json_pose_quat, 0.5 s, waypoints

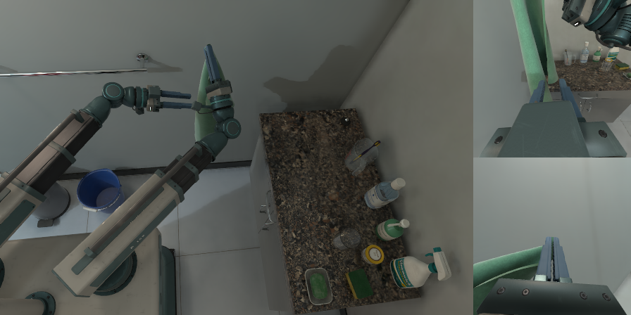R 596 -485 1418, 84 18 52, -40 -44 80, 3. L 560 -411 1228, 7 -96 -29, -100 -7 0, 30. Camera -75 -443 2075, 43 -12 -90, -12 -99 7
{"right": {"position": [0.596, -0.485, 1.418], "rotation": [0.419, 0.373, 0.322, 0.763], "gripper": 0.003}, "left": {"position": [0.560, -0.411, 1.228], "rotation": [0.408, 0.587, -0.546, 0.436], "gripper": 0.030}}

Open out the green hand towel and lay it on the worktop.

{"right": {"position": [0.596, -0.485, 1.419], "rotation": [0.420, 0.372, 0.321, 0.763], "gripper": 0.000}, "left": {"position": [0.565, -0.427, 1.230], "rotation": [0.413, 0.583, -0.548, 0.435], "gripper": 0.025}}
